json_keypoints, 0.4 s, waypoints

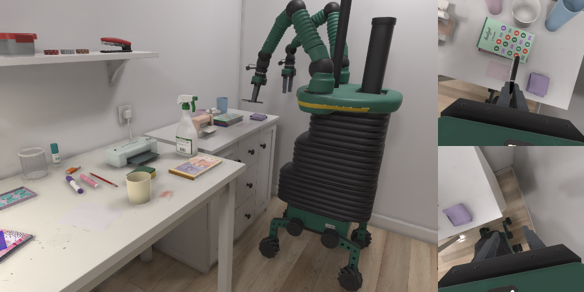R 380 -299 922, 0 0 -100, -16 -99 0, 60. L 470 20 901, 19 2 -98, 4 -100 -1, 10. Base. Camera -278 1629 1241, 49 -80 -34, -85 -53 2
{"right": {"points": [380.4, -298.9, 1041.7, 386.7, -259.5, 921.7, 374.1, -338.5, 921.8]}, "left": {"points": [447.1, 17.9, 1018.7, 470.5, 5.0, 900.8, 469.4, 34.9, 901.1]}, "base": [0.0, 0.0, 0.000]}

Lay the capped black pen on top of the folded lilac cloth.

{"right": {"points": [380.6, -298.0, 1041.5, 386.4, -259.4, 921.2, 373.8, -338.1, 921.8]}, "left": {"points": [461.3, -21.1, 998.2, 485.4, -30.0, 880.5, 484.7, -9.5, 880.6]}, "base": [0.3, -0.7, 0.000]}
